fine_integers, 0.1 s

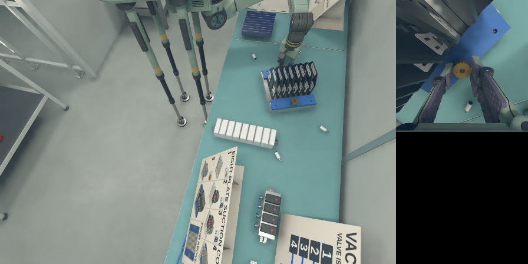R 581 -247 75, -1 -1 -100, -77 63 0, 28. Base. Camera 326 -969 947, -15 37 -91, 99 8 -13
58097,-24665,7497,13413,-28275,24,2826,0,0,0

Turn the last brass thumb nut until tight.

58352,-24535,7501,6720,-30636,61,0,6,5,2
